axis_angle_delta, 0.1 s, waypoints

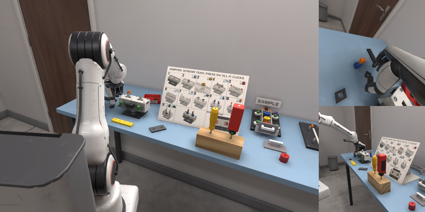R 702 145 848, 6 6 -100, 93 37 8, 21, tips 23 37 155, 24 97 156, 9 62 106, -14 57 94, -30 55 85. Base. Camera -353 -218 1391, 89 6 -46, 8 -100 2

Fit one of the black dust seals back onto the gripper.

position: 0.0 0.1 -3.0; rotation: -0.19 0.13 -0.97 0.2; gripper: 2.1; thumb: 0.0 -0.1 0.0; index: 0.0 0.0 0.0; middle: 0.0 0.0 0.1; ring: 0.0 -0.1 0.0; little: 0.0 0.0 0.0
base: 0.0 0.0 0.0
